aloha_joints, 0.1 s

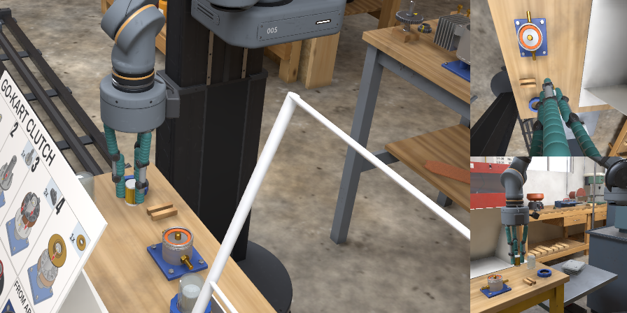R joints 54 1 41 110 -9 33 -102, 360 -420 80, 0 0 -100, 63 -78 0, 24. Torso joints 853. Camera 1233 -810 772, -70 47 -54, 51 85 8
[0.943, 0.010, 0.719, 1.922, -0.149, 0.577, -1.775, 0.19, 0.853]

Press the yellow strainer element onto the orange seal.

[0.919, -0.002, 0.695, 1.875, -0.174, 0.666, -1.762, 0.15, 0.853]
